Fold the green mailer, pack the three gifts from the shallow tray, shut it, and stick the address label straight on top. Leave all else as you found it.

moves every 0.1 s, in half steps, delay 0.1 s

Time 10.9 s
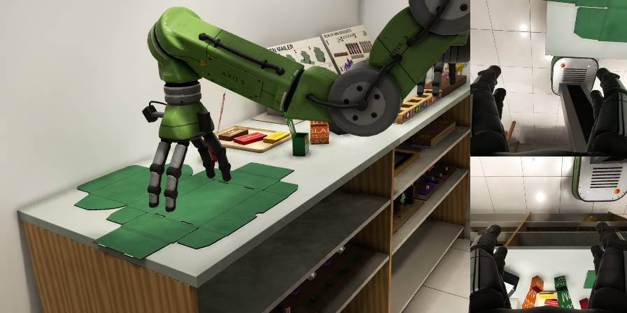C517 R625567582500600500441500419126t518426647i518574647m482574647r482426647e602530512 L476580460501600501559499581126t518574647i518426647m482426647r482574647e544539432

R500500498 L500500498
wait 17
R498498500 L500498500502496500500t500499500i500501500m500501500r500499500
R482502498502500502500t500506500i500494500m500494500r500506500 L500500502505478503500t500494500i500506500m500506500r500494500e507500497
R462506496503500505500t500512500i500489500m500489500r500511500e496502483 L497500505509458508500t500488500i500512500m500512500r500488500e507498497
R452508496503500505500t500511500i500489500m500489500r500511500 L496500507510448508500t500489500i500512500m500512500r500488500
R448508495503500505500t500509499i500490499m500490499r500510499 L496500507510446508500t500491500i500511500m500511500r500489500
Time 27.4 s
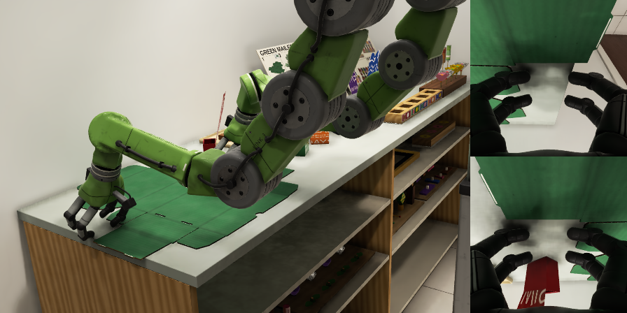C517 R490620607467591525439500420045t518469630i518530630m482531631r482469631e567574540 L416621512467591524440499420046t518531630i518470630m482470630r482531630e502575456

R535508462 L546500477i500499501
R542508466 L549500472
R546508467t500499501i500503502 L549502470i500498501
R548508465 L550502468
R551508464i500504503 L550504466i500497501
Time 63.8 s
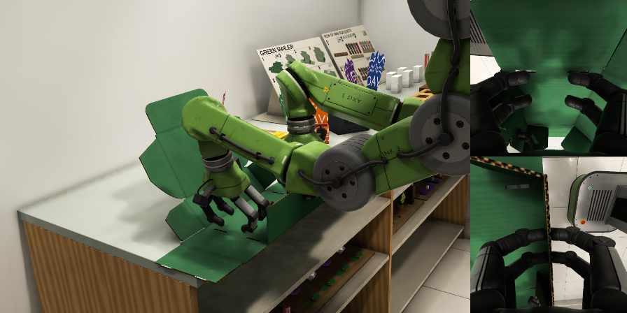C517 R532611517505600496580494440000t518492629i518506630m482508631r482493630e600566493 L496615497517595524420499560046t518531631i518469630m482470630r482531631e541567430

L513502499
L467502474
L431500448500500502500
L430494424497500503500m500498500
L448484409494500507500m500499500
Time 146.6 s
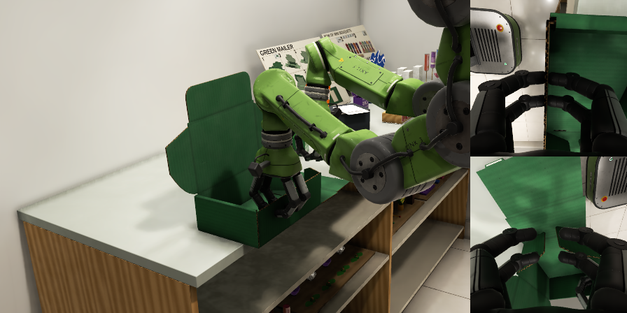C517 R536604554481596480570499428026t519478631i518521631m482521630r482479630e601561512 L514611496498600502421498561000t518505629i518491630m482490630r482505630e553565430

R495556503501468504500
R495550497502486502500
R499526496502496502500
R500506498
hold
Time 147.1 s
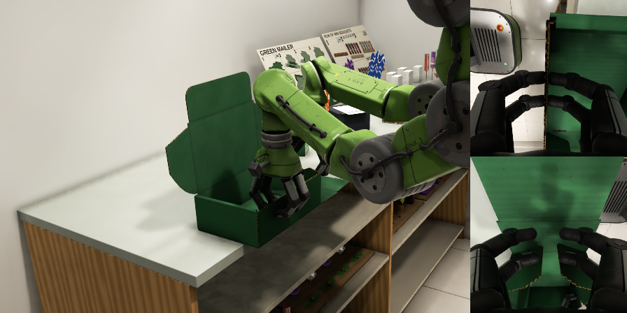C517 R535614554482596477580501440026t519479631i518521631m482521630r482479630e600562513 L514611496498600502421498561000t518505629i518491630m482490630r482505630e553565430

hold
R491498484 Lt501493496
R480498467500502500500
R472498459
R470498459
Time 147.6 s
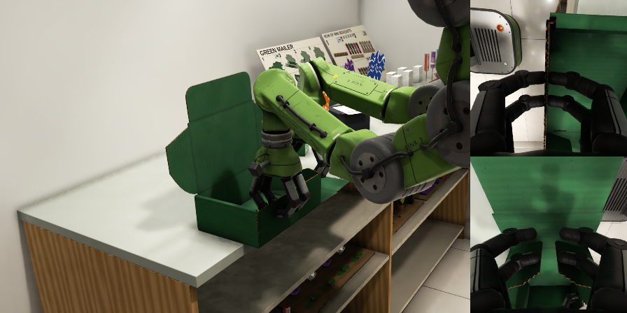C517 R531614549482596477579501439026t519479631i518521631m482521630r482479630e599563511 L514611496498600502421498561000t519505629i518491630m482490630r482505630e553565430

R470498459
R472500457
R472500457
R471498461
R481498475 Lm500518487r500480484
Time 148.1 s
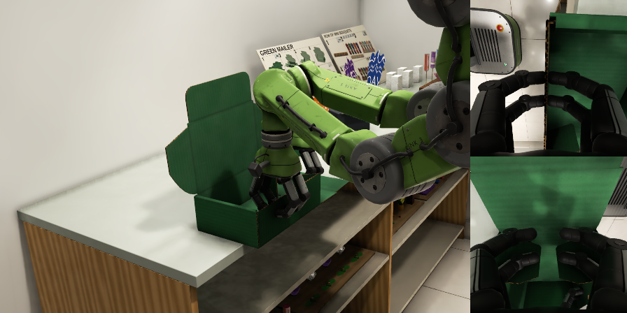C517 R524614539482596477579501439026t519479631i518521631m482521630r482479630e597564507 L514611496498600502420498561000t519505629i518491630m482491630r482505630e553565430

Rm500501501
R501500496
hold
Rr500499501
hold
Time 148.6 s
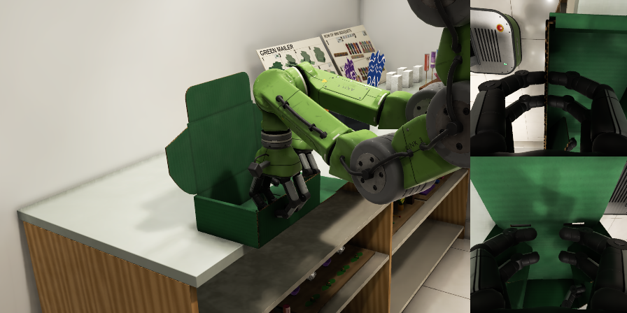C517 R523614538481596477579501439026t519478631i518521631m482521631r482479631e596564507 L514611496498600502420498560000t519505629i518491630m482491630r482505630e553565430

R501498496t500497500i500504500m500504500r500495501
R499498494t500491500i500510500m500511500r500489500
R498498491t500487504i500515506m500519505r500481505
R496500489t500486510i500514512m500524512r500476512
R494500489t500482515i500517514m500529514r500472514
R494498491t500483511i500517510m500531509r500469509
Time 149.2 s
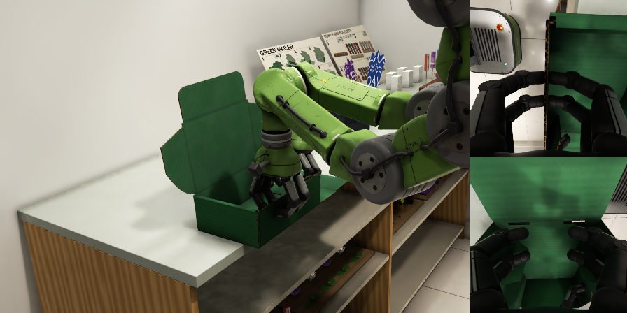C517 R522614537482596477579501439058t519463638i518537640m482543640r482457640e596564506 L514611496499600502420498561000t519505629i518491630m482491630r482505630e553565430

R494498491t500482505i500519504m500527502r500474502
R494498491i500513501r500484499
R496498489t500493500m500511498
Rm500509497r500494498
Rm500508497r500495498 L502498500t500493497
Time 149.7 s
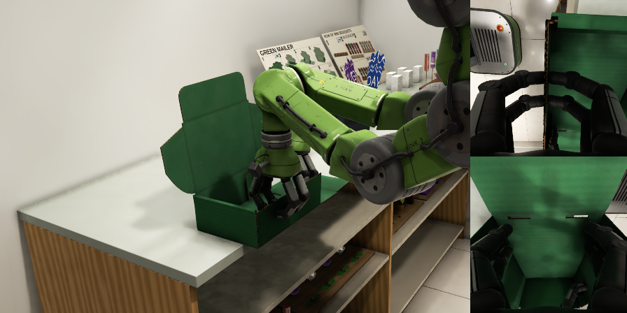C517 R520614535482596477579501439100t519442647i518558646m482563648r482434647e595564505 L514611495498600502421498561000t519505629i518491630m482490630r482505630e554565430

R501500494m500507496r500497498
Rr500498499
Rm500506497r500499499
Rm500506497r500500499
R502500498t499502500i500495500m500500499r500502499
R507500504t499508500i500489500m500492500r500508500
R516500514t500510500i500487500m500488500r500512500
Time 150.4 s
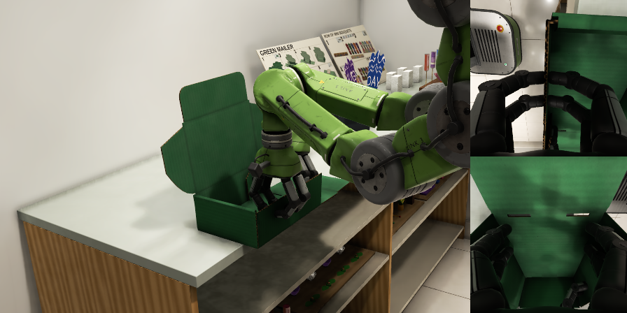C517 R520614535481596477579501439098t518443647i518556646m482561647r482438646e596564505 L514611495498600502421498561000t519505629i518491630m482490630r482505630e554565430

R528498531i500487497m500488500r500513500
R536496544t500505500i500487491m500489499r500512500
R540494552t500503500i500487486m500488493r500512495
R544490554t500504500i500490488m500488488r500512490
R551482556t500507495i500497493m500488486r500513485
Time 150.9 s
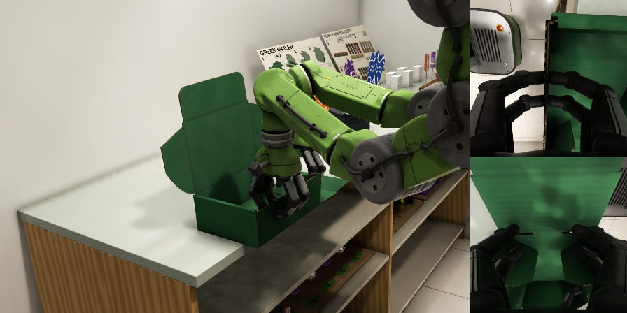C517 R528613545481595477579501439065t518453647i518534635m482540643r482458644e599564509 L514611496498600502421498561000t519505629i518491630m482490630r482505630e553565430

R558472555500506498500t500509491i500499497m500496493r500504493
R565468549497520495500t500509488m500497495r500504494
R567466539493534492500t500510490i500498499m500499499r500501499 Lt499494497i500518486r500480483
R560470527490550492500t500512498i500488496m500487495r500513495
R553474520488560489500t500498501i500499500m500499499r500501498
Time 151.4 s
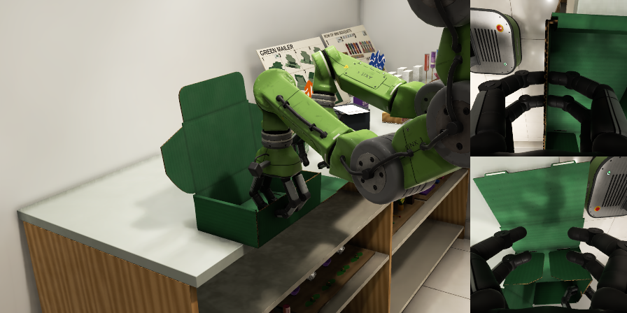C517 R544606558480595478567497426047t518468634i518531630m482531632r482468632e606562512 L514611496498600502421498561000t518505629i518491630m482490630r482505630e553565430

R549478519486564487500t500499497i500503501r500499499
R549482519486564487500t500498496i500506502
R549492519486564487500
R551504519487562485500t500501498
R551520521485562483500t500500499m500501500
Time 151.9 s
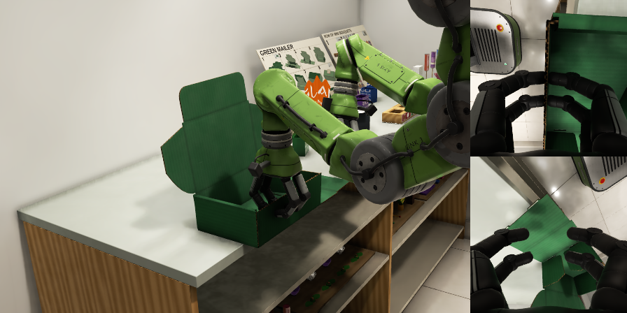C517 R557603563477595479515482403046t518469632i518531631m482530630r482469631e612563512 L514611496498600502421498561000t518505629i518491630m482490630r482505630e553565430

R552530525485562483500
R554538526485560483500
R556544524483560482500
R556550524483560482500
R547546520487552483500
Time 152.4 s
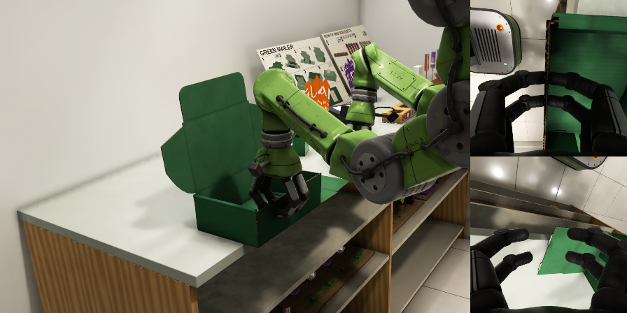C517 R572612569480595477458470414046t518469631i518531631m482531630r482469631e616567515 L514611496498600502421498561000t518505629i518491630m482490630r482505630e553565430

R527524510494528491500
hold
hold
hold
hold
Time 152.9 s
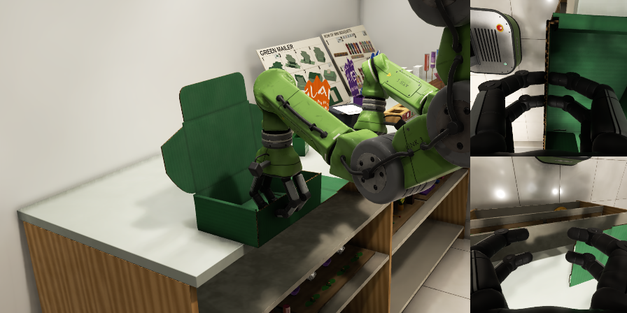C517 R577617571481595476442469425046t518469631i518531631m482531630r482469631e617568515 L514611496498600502421498561000t518505629i518491630m482490630r482505630e553565430

hold
R498498498
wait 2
Lt501494498m499518486r499479482
hold
R500500498
R501528496500502500500
R499564496
R499586494
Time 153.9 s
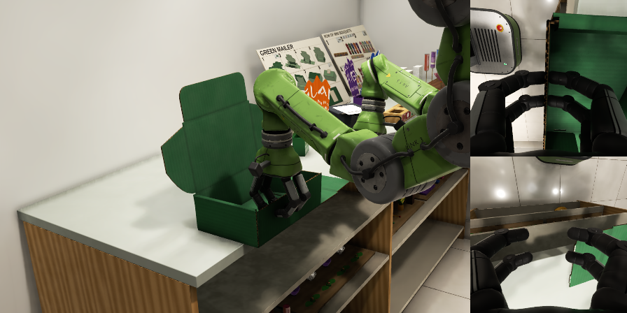C517 R577621571481595476442469425046t518469631i518531631m482531630r482469631e617570515 L514611496498600502421498561000t519505630i518491629m482490630r482505630e553565430

R501586496
R495576487
R485562476502502500500
R480518469
R479474463
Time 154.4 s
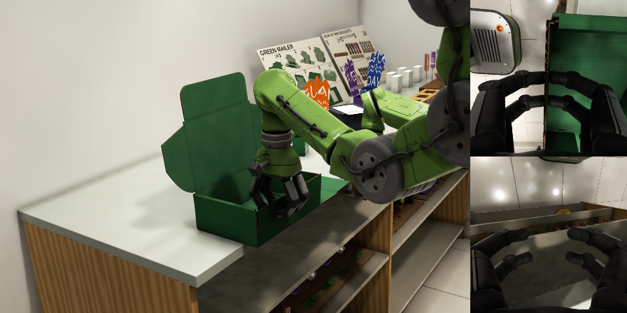C517 R575639569480595475441468426046t518469631i518531631m482530630r482469631e617574513 L514611495498600501420497561000t519505630i518491629m482490630r482505630e553565429

R475440464 Lt499490492i500517489m500518488r500481486
R468424467m500508500
R460422469m500510500
R455420480m500506500
R448420483m500504500
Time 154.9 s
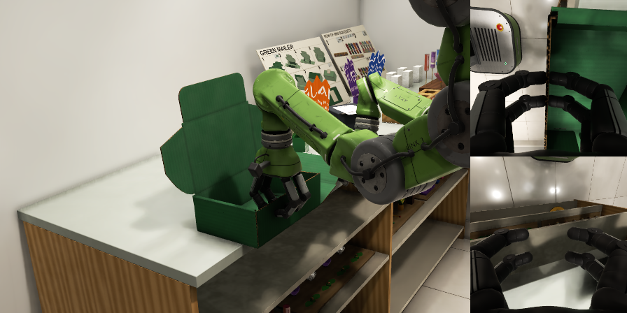C517 R568623563480595476441468426046t518469631i518531631m482532630r482469631e615572510 L514611496499600502421498561000t518505630i518491629m482491629r482505630e553565430

R444422484
R441428481
R440436477m500501500
R435442468498500502500m500499500
R435446460495500503500
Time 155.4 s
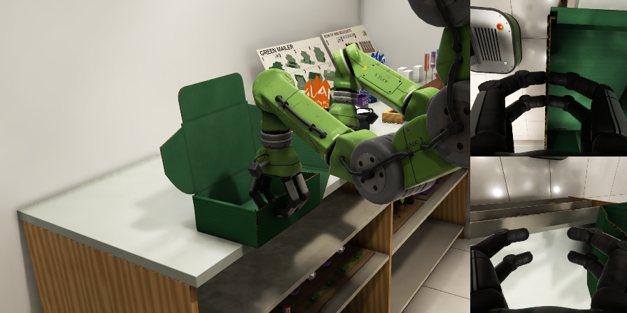C517 R553605558481595476441469425046t518469631i518531631m482534630r482469631e607566513 L514611496499600502420498561000t518505630i518491629m482491629r482505630e553565430

R436452456495498503500
R437454458m500499500
R436464454498500502500m500498500
R436478447
R436502443500500508500
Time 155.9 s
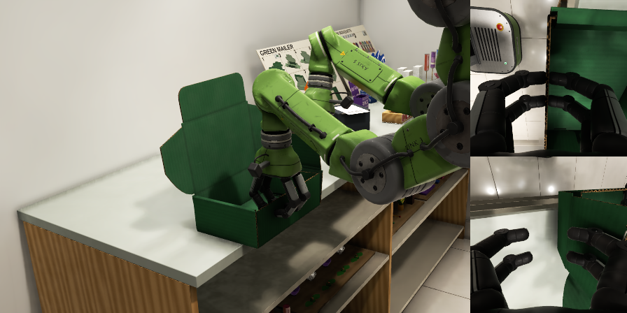C517 R535594547479594474442467426046t518469631i518531631m482531630r482469631e599562512 L514611496499600502420498561000t518505630i518491629m482491629r482505630e553565430

R442524445503500515500
R456538456508500520500
R470544469515500526500 Lt501491492i500517488m500517489
R481542484524502523500i500503501
R487536495531506517500
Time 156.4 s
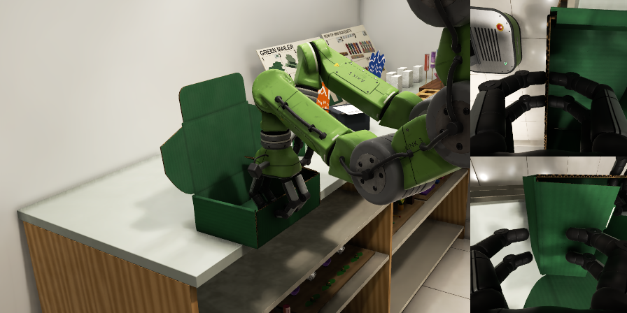C517 R523602537466592480448464423044t518469631i518529629m482531630r482469631e602573503 L514611495499600502420498561000t518505630i518491629m482491630r482505630e553565430

R489528502536508512500i500504502
R491526502537508508500
R496526501538510504500i500501502
R500526500538512504500
R502526502538512504500
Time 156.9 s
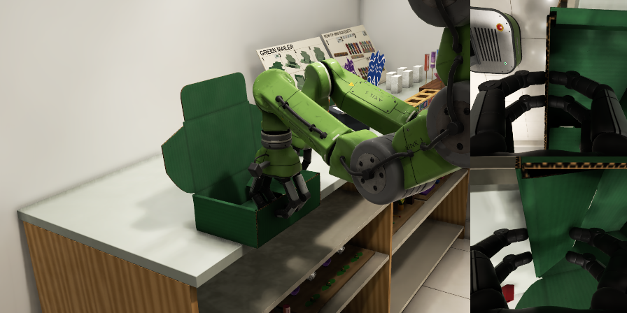C517 R520609538459590511444484419049t518469631i518534631m482531630r482469631e609578493 L514611496499600502420498561000t519505630i518491629m482491630r482505630e553565430

R502524502536514504500i500498501
R502514502526510502500
R503506503514504501500i500497500
R503502503i500498500
Rt500502500i500494499m500495499r500505499
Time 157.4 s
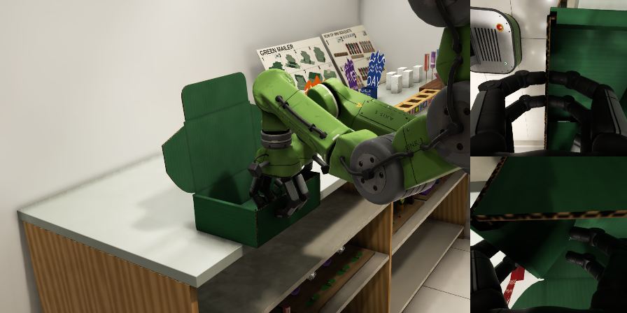C517 R519612538459585533438500421049t518469631i518533632m482531630r482469631e613580489 L514611496499600502420498561000t519505630i518491629m482491630r482505630e553565430

Rt500503499i500493498m500494498r500506498
R504506501503500503500
R508514502505498505500t500504499i500492497m500494499r500507498
R510518502505498505500t500505499i500491497m500494499r500508498
R509518504505498505500t500505499i500492497m500494499r500508498
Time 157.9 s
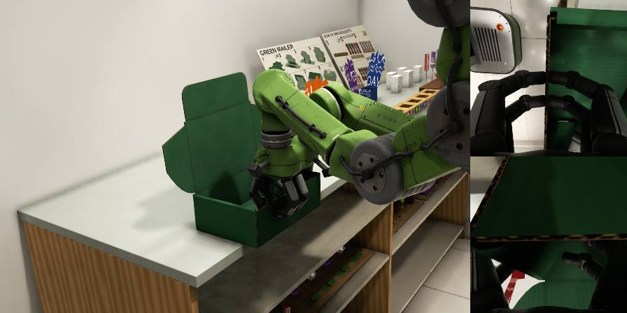C517 R520614539456583535439501421039t518473630i518528630m482524629r482474629e616581488 L514611496499600502421498561000t519505630i518491629m482491630r482505630e553565430

R507512508503500505500t500504499i500492498m500495499r500508498
R508508510503500503500t500504499i500493498m500495499r500507498
R506504509t500505499i500492499m500494499r500507499
Rt500505499i500491498m500494498r500507498
Ri500490497r500507498 Lt499491493i500518487r500480485
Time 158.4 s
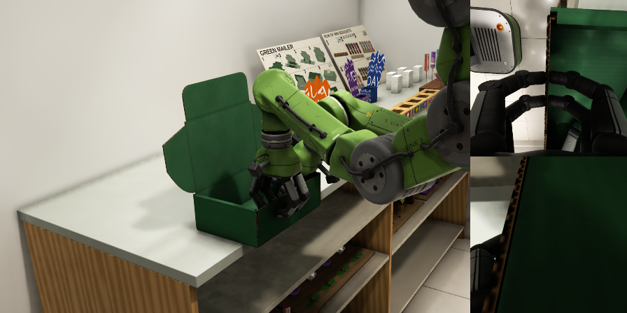C517 R521616541454581536439501421027t518480628i518523628m482516627r482482628e618582487 L514611496499600502421498561000t519505630i518491629m482491630r482505630e553565430

Rt500503499i500489497m500495498r500508497
Rm500494498
Rt500503499i500488496m500493497r500509497
Ri500487496r500510496
Rt500504498i500486495m500492496
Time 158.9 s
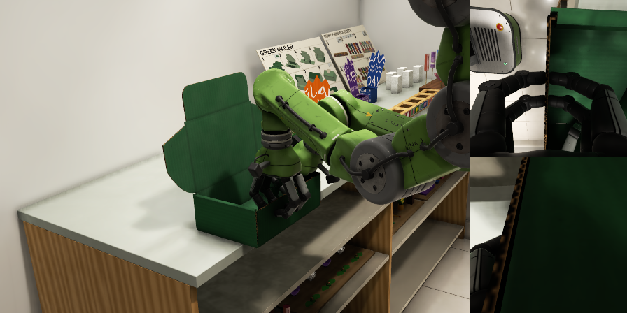C517 R521616541454581536438500421024t518482628i518522628m482516627r482482628e618582487 L514611496499600502421498561000t518505630i518491629m482491630r482505630e553565430

Rm500491496r500511495
Rt500504498i500486494m500491495r500512494
R502504500t500504498i500487494m500491495r500512494
Rt500504498i500487494m500491495r500512494
Rt500504498m500491496r500512494
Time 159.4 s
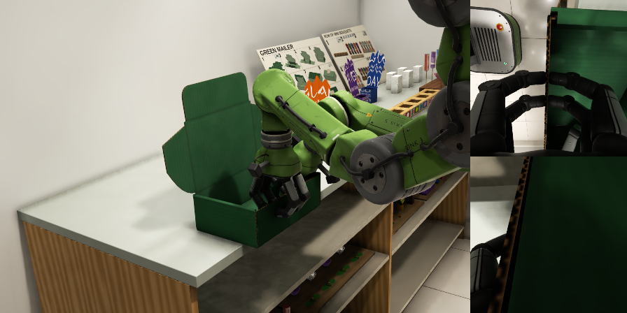C517 R521616541454581537438501421016t518484627i518516627m482513626r482484627e618582487 L514611496499600502420498561000t518505630i518491629m482491630r482505630e553565430

Rm500491496r500513494
R500502498500498500500t500504498i500490495
Rt500504498m500491496r500513493
Rt500505498i500491495m500491495r500514493
Ri500491495m500490495r500514492
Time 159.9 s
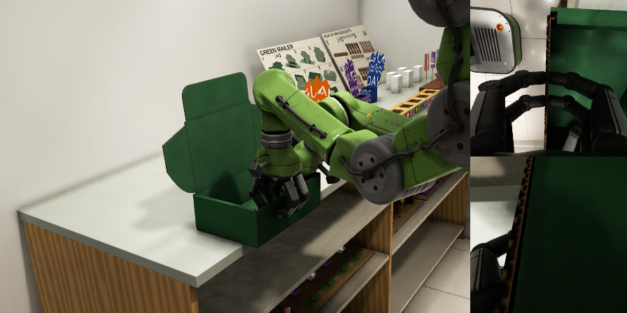C517 R522616541454581537438500421011t518486626i518513626m482511625r482486627e618582487 L514611496499600502420498561000t518505630i518491629m482491630r482505630e553565430

Ri500490495r500515492
R501500496t500505497m500490494r500515491
Ri500492495m500490494r500515491
Rt500512496i500483491m500483492r500522488
Rt500513495i500483490m500482491r500523487
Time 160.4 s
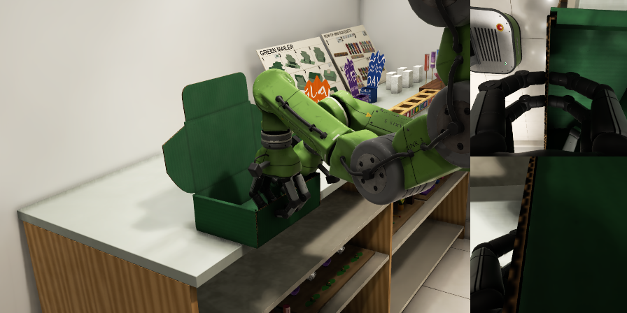C517 R522616542454581537438501421005t518488626i518509626m482509625r482487626e618582487 L514611495499600502420498560000t518505630i518491629m482491630r482505630e553565430

Ri500482489m500481490r500524487
Rt500514492i500480486m500480487r500524484
Ri500479484m500479485r500525482
Ri500479483m500478484r500525481
Rt500515491i500478483r500526481 Lt501492494i499518486m499517489r499480485
Rt500515490i500478482m500477483r500526480
Rt500509494i500485490m500485491r500518489
Rt500502499i500497499m500497499r500504499
Rt500499500i500501500m500501500r500499500
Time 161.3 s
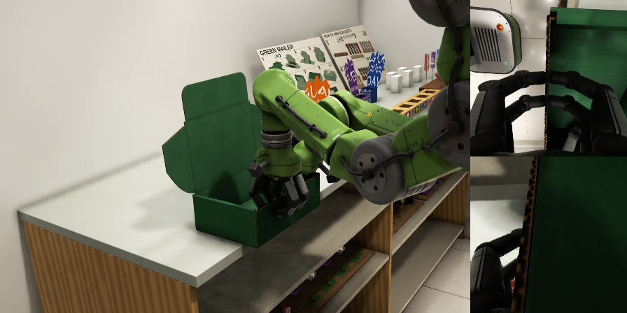C517 R522616541454581537439501421005t518488628i518509627m482509628r482488629e618582487 L514611495499600502420498560000t519505630i518491629m482491630r482505630e553565430

Rt500498500
Rt500498500i500502500m500502500r500498500
Rt500498500i500503500m500503500r500498500
Rt500496500i500504500m500504500r500497500
Rr500497500
